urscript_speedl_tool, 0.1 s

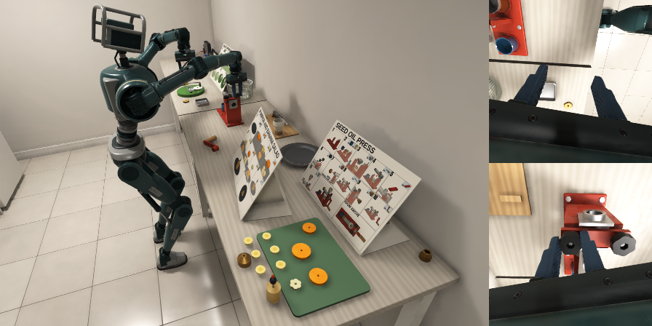R -71 609 1626, 0 100 0, -84 0 -54, 27. L -349 495 1699, 0 100 0, -99 0 -15, 62. Base. Camera 785, -3 55 83, 100 5 0

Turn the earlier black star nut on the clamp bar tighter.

speedl(in_tool([0.000, 0.000, 0.000, -0.01, 0.00, 0.29]), a=5) # right
rq_move(254) # right
speedl(in_tool([0.000, 0.000, 0.000, 0.00, 0.00, 0.00]), a=5) # left
rq_move(112) # left
set_base([0.000, 0.000, 0.00])
